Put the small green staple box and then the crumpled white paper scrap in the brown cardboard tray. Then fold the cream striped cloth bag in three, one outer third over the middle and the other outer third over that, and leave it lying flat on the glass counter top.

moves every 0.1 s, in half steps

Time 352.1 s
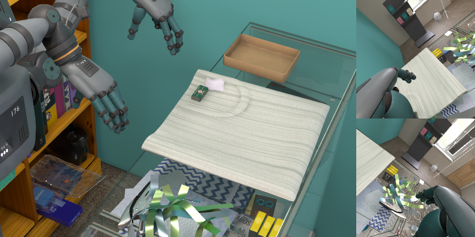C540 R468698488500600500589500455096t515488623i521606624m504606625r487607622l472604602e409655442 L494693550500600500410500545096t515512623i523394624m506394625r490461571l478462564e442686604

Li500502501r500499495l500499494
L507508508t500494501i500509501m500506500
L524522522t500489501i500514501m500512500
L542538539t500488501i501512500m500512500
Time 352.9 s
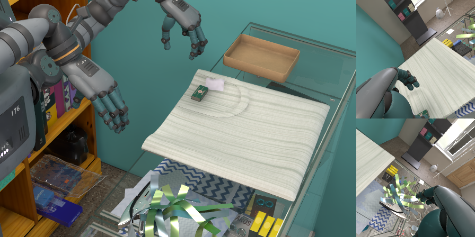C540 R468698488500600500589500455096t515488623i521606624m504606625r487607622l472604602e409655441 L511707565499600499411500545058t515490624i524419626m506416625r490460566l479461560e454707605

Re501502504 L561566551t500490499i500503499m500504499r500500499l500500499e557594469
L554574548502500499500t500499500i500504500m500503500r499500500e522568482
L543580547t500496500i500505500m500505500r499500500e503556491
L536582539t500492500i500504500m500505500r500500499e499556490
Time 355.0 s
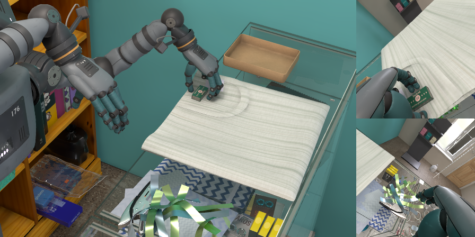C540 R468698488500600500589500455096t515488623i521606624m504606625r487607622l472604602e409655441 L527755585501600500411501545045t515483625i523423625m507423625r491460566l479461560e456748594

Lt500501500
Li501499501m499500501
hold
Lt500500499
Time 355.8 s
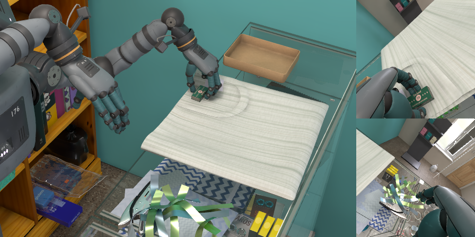C540 R468698488500600500589500455096t515488623i521606624m504606625r487607622l472604602e409655442 L527755585500600500411501545028t515475625i524432626m506433625r491460566l479461560e456747595

Lt500496499i500502499m500501499
Lt501490497i500504498m500504498r499499498l500500498
L497482499t501486496i499507498m499507497r500500497
L497460499r500500497l501500497
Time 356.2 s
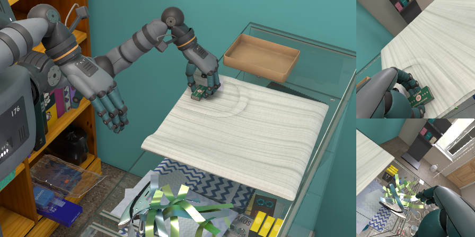C540 R468698488500600500589500455096t515488623i521606624m504606625r487607622l472604602e409655441 L527753585500600500411500545023t515472624i524434625m506434625r490460564l479461558e456746595

L497446499r500500497
L497448499r500500497l501499498
L496464499r500500497l500500498
L496484499
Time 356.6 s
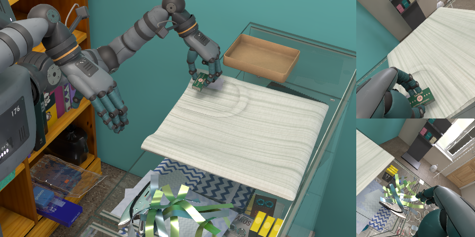C540 R468698488500600500589500455096t515488623i521606624m504606625r487607622l472604602e409655441 L527743585500600500411500545022t515472624i524435625m506435625r490460560l479460555e459739597

Lr500500497l500500498
hold
L497498499r500499498l500499498
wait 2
L495496497r499499499l500499499
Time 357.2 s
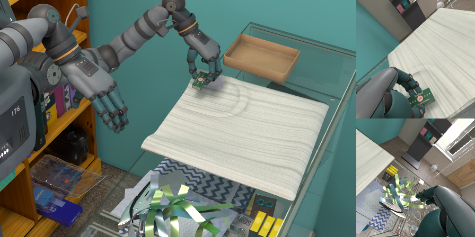C540 R468698488500600500589500455096t515488623i521606624m504606625r487607622l472604602e409655441 L527743585500600500411500545022t515472624i524435625m506435625r491459557l479460552e459739597

hold
hold
L499498503500498500500r500498499l500499499
L509488514501492497500
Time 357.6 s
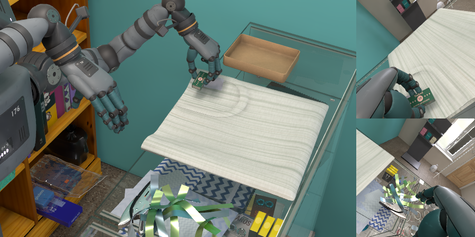C540 R468698488500600500589500455096t515488623i521606624m504606625r487607622l472604602e409655441 L527743585500600500411500545022t515472624i524435625m506435625r490458557l478459552e459738597

L523478530500482494500
L539476548501470491500
L555480564503462489500
L562488572501456485500
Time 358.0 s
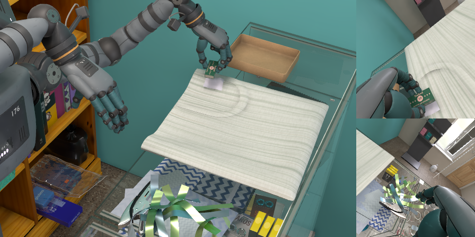C540 R468698488500600500589500455096t515488623i521606624m504606625r487607622l472604602e409655441 L537738596506600501403505525022t515472624i524435625m506435625r490457556l478458551e461732599

L564494574501454485500
L559498569503458484500
L552498561504462486500
L548500556502464487500
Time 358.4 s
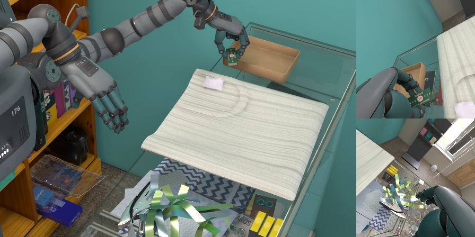C540 R468698488500600500589500455096t515488623i521606624m504606625r487607622l472604602e409655441 L551738611514599506401515494022t515472624i524435625m506435625r490457556l478458551e462725600

L544500555502464487500
L542502551502466487500
L540506546503470489500
R497500499 L535520535503476491500
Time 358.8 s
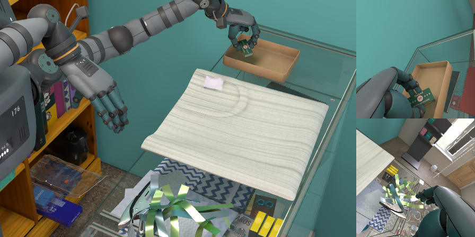C540 R468698488500600500589500455096t515488623i521606624m504606625r487607622l472604602e409655441 L561739624520597510408523469022t515472624i524435625m506435625r490457556l478458551e469722595

L525532523502484493500
L513544513501492497500
L501548504
L497546499
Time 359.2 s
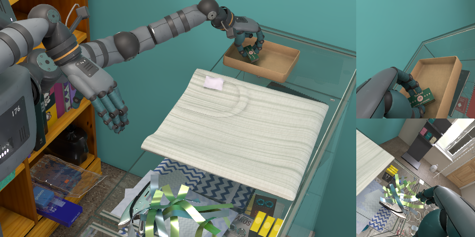C540 R468698488500600500589500455096t515488623i521606624m504606625r487607622l472604602e409655441 L565748627522597513411525463022t515472624i524435625m506435625r490457556l478458551e472724592

L495534497
hold
hold
L495500497
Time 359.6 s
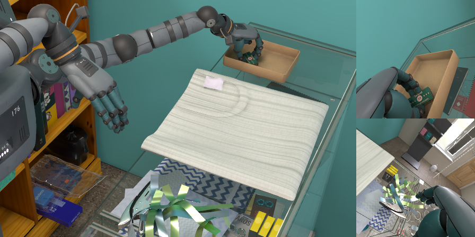C540 R468698488500600500589500455096t515488623i521606624m504606625r487607622l472604602e409655441 L565752627522597513411526463022t515472624i523435625m506435625r490457556l478458551e471726592

hold
Lt501493498i500503499m500503499
Lt500499500i500501500m500501500
Lt500501500i500499500m500499500
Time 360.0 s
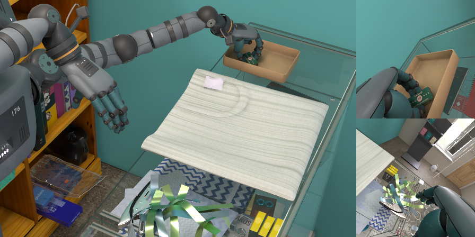C540 R468698488500600500589500455096t515488623i521606624m504606625r487607622l472604602e409655441 L565753627522597513411525463023t515473624i524435625m506434625r490457556l478458551e471726592

Lt500502500i500499500m500499500
Lt500502500i500498500m500498500
Lt500502500i500497500m500497500
Lt500508500i500492500m500492500r500501502l500501501
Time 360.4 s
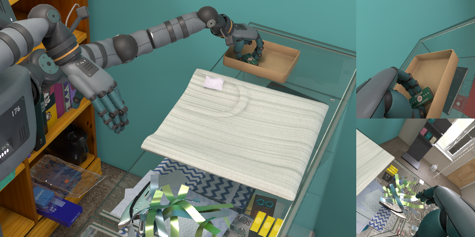C540 R468698488500600500589500455096t515488623i521606624m504606625r487607622l472604602e409655441 L566753627522597513411525463028t515475624i524432625m506432626r490457556l478458551e471726592

Lt500510500i500492500m500492500r500502506l501502505
Lt500510500r500501504l500502503
Lt501508500r500503504l501502505
Lr500502504l501501504
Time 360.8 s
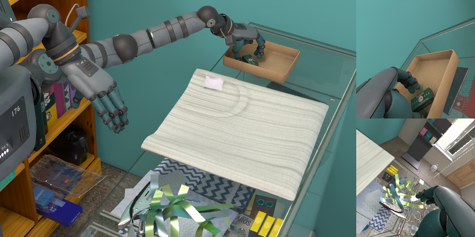C540 R468698488500600500589500455096t515488623i521606624m504606625r487607622l472604602e409655441 L565752627522597513411525463043t515483624i524424626m506424626r490459561l478460555e471726592

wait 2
Lr500500502l500500502
hold
Lt500503501r500499501l500500501
hold
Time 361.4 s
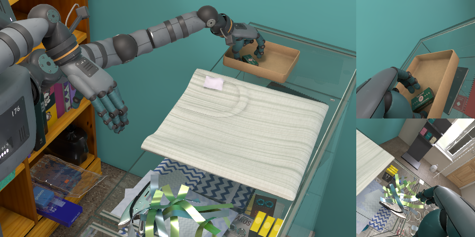C540 R468698488500600500589500455096t515488623i521606624m504606625r487607622l472604602e409655441 L565752627522597513411525463045t515484624i524424626m506424626r490460566l479461560e471726592

L497490497t499502501
L497466497
L491442492499498498500t500499500
L480430484500492500500t500497500
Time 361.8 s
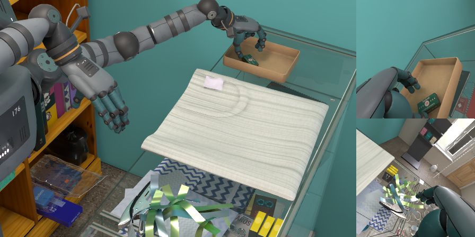C540 R468698488500600500589500455096t515488623i521606624m504606625r487607622l472604602e409655441 L565744627522597513411525461046t515485625i524424626m506424626r490460566l479461560e472724592

L468440466495478504500
L453464446490458508500t500498500e496512499
L439488432486442509500
L433500423484436509500
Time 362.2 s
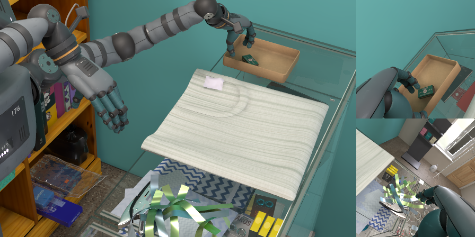C540 R468698488500600500589500455096t515488623i521606624m504606625r487607622l472604602e409655441 L556737616514598512425518436044t515483625i524424626m506424626r490460566l479461560e470725593

L431502424484440509500
L437502430485446511500
L446502438486452509500e521492480
L462498449489466506500e504464505
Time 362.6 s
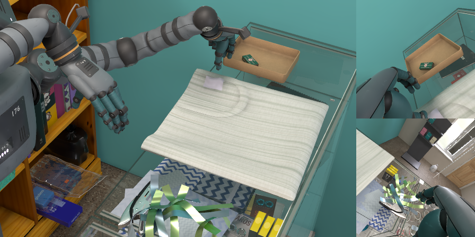C540 R468698488500600500589500455096t515488623i521606624m504606625r487607622l472604602e409655441 L543738601505600505457507410044t515483625i524424626m506424626r490460566l479461560e474727589

L474498471494478506500e493450517
L478500484496484506500e491450518
Re505502503 L480502485495488504500e492456513
Re507502502 L482502483494488502500e494462508
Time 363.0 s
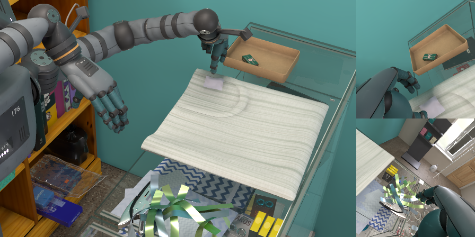C540 R468698488500600500589500455096t515488623i521606624m504606625r487607622l472604602e409655442 L537738595501600502471502404044t515483625i524424626m506424626r490460566l479461560e471716593

Re506502500 L485502488496490501500e497472503
L490500495498494501500e500488500
Le503496497
hold
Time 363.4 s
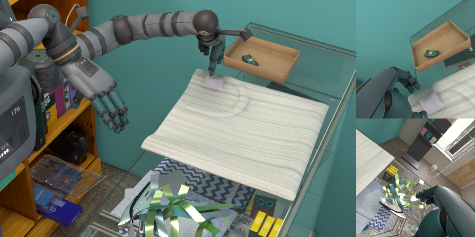C540 R468698488500600500589500455096t515488623i521606624m504606625r487607622l472604602e409655441 L536738594500600500475500403044t515483625i524424626m506424626r490460566l479461560e471712594

hold
hold
L497502499500520500500t500494500i500505500m500505500
L497506499500540500500
L496508499500548500500t500494500i500506500m500506500
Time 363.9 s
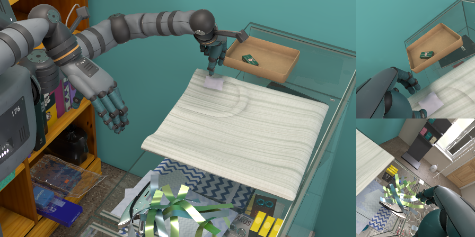C540 R468698488500600500589500455096t515488623i521606624m504606625r487607622l472604602e409655441 L536739594500600500465500406039t515480625i524427626m506427626r490460566l479461560e467713597

L495508497500552500500t500495499i500502500m500502499
L495508497500552500500t501486497i499507499m500507498r500500498l500500498
L497508499500552500500t500496499i500502500m500502500r500500501l500500499
L497508499500554500500t500492498i500505499m500505499r500500499l500500498
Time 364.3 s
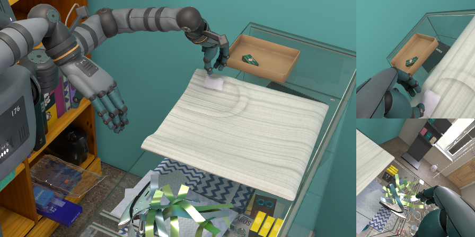C540 R468698488500600500589500455096t515488623i521606624m504606625r487607622l472604602e409655441 L536741594500600501431500427021t516469623i523433625m506433624r490460565l479461559e459712603

L496508499498552501500t499506501i500498500m500498501r500500501l500500501
L496508499497552499500i500498500
L496508499499552498500
L495508497500552500500
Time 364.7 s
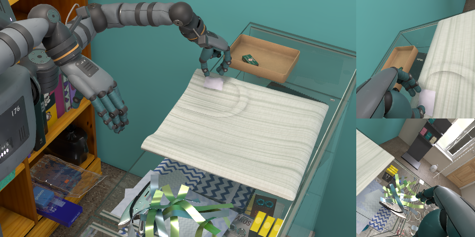C540 R468698488500600500589500455096t515488623i521606624m504606625r487607622l472604602e409655441 L536744594500600500406500466027t515474624i523432625m506432625r490460566l478461559e451711607

L497508499500552500500
L497508499499552498500
L496508499499552498500
L496508499502550499500
